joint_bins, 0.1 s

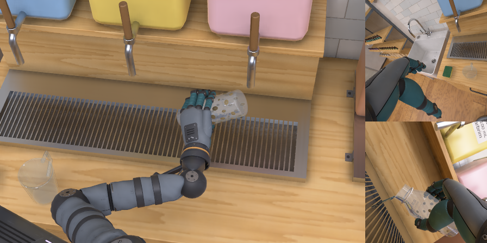R joints 62 -6 105 116 33 -71 -123, 372 -565 127, 39 -76 -53, 72 -11 69, 57, tips 16 12 125, 21 84 125, 4 84 125, -12 84 122, -27 87 109. L joints 145 8 -86 72 -74 101 -113, 382 -36 461, 0 0 -100, -100 0 0, 96, tips 15 12 123, 21 -106 124, 4 -106 125, -13 -107 122, -28 -104 102. Torso joints 780. Camera -339 -81 1257, 51 -30 -80, -57 -82 -5

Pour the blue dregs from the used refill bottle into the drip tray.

128 128 128 128 128 128 128 114 128 128 128 128 128 128 128 128 128 128 128 128 128 128 128 128 128 128 128 128 128 128 255 128 128 128 128 128 128 128 128 128 128 128 128 128 128 128 128
